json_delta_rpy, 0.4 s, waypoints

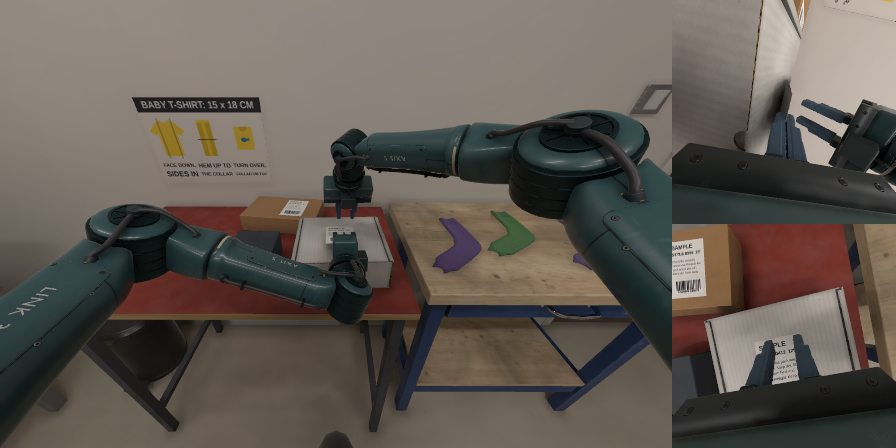R 650 -25 138, 42 1 -91, 2 -100 0, 25. L 559 -14 109, 98 3 -21, 21 1 98, 0. Base. Head 0 32. Camera 119 0 431, 85 0 -52, 0 -100 0

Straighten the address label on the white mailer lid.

{"right": {"position": {"x": -1.6, "y": 11.2, "z": -25.9}, "rotation": {"roll": -0.1, "pitch": 2.9, "yaw": 0.1}, "grip": 0.28}, "left": {"position": {"x": -2.5, "y": -0.4, "z": -8.2}}, "head": {"pan": 0.1, "tilt": 0.1}}
